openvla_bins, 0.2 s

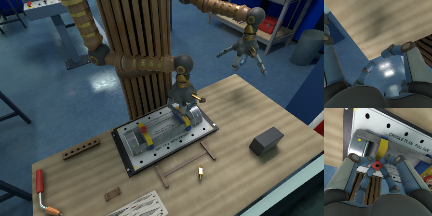R 102 11 915, 6 66 75, -100 8 0, 27, tips 0 -24 178, 21 0 178, -1 23 178, -26 -1 178. L 458 -243 1038, 6 66 75, -70 57 -44, 31, tips 0 26 162, 146 0 157, 0 -25 163, -145 0 158. Base. Camera 813, -6 -66 -75

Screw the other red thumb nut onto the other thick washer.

128 128 128 128 133 133 16 128 128 128 129 128 129 128 128 129 128 128 128 128 128 128 128 128 128 41 128 128 128 128 128 128 128 128 128 128 128 128 128 128 128
